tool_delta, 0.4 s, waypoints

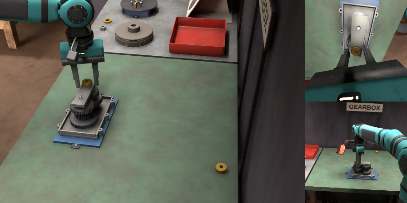R -192 610 867, 0 100 0, -99 0 -15, 40. Camera 1563, -1 62 79, 100 1 0

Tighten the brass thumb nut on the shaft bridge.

R500500500500500387500
